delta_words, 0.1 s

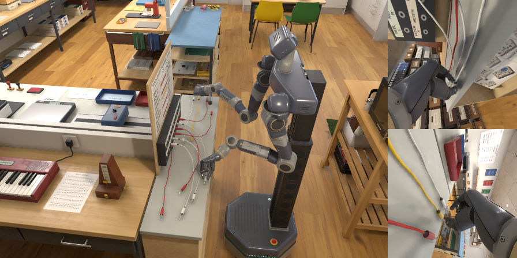R 29 1175 1947, -1 71 71, -99 -12 10, 13, tips 15 27 124, 16 67 125, 6 44 74, -10 40 66, -21 39 59. L 56 1206 1143, -15 71 -69, 99 10 -11, 0, tips 13 -36 124, 16 -58 125, 7 -44 64, -10 -41 57, -22 -41 51. Base. Camera 1222, 0 61 79, 100 1 0

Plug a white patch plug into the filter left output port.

R right 0 close 1t500500500i500500500m500500500r500500499l500500500 L left 3 up 29 away 13 cw 5 tipright 3 close 1t503487496i502512496m500499499r499499499l500500500 B500500500
